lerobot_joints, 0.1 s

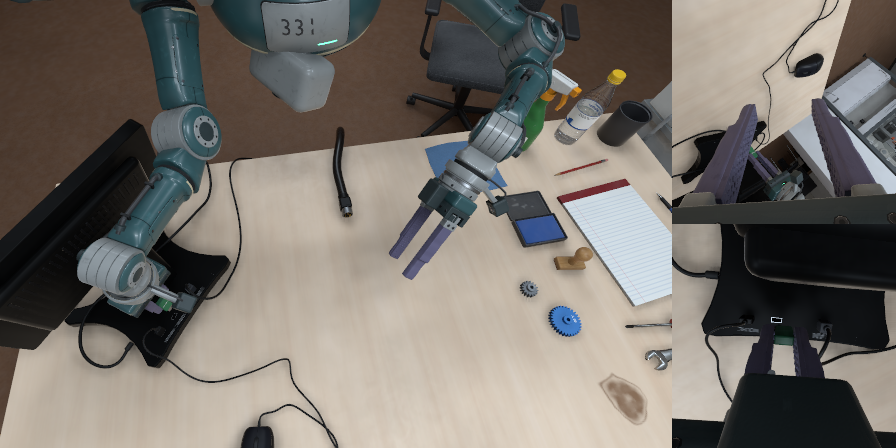R joints 47 -3 34 56 -36 -98 98, 386 -323 107, -11 -14 -98, -81 59 1, 17. L joints 47 53 -60 104 74 -42 -59, 429 105 222, 46 -60 -66, 83 5 55, 50. Torso joints 611. Camera 625 -62 753, -46 12 -88, 19 98 3
{"right_j1.pos": 46.6, "right_j2.pos": -2.6, "right_j3.pos": 34.4, "right_j4.pos": 56.4, "right_j5.pos": -36.1, "right_j6.pos": -98.3, "right_j7.pos": 98.4, "right_grip.pos": 21, "left_j1.pos": 47.4, "left_j2.pos": 53.1, "left_j3.pos": -59.6, "left_j4.pos": 103.9, "left_j5.pos": 74.4, "left_j6.pos": -42.0, "left_j7.pos": -58.6, "left_grip.pos": 62, "t1.pos": 610.9}

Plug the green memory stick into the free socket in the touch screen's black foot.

{"right_j1.pos": 46.3, "right_j2.pos": -2.4, "right_j3.pos": 34.6, "right_j4.pos": 55.1, "right_j5.pos": -35.8, "right_j6.pos": -96.7, "right_j7.pos": 98.9, "right_grip.pos": 0, "left_j1.pos": 47.4, "left_j2.pos": 53.1, "left_j3.pos": -59.6, "left_j4.pos": 103.9, "left_j5.pos": 74.4, "left_j6.pos": -42.0, "left_j7.pos": -58.6, "left_grip.pos": 62, "t1.pos": 610.9}
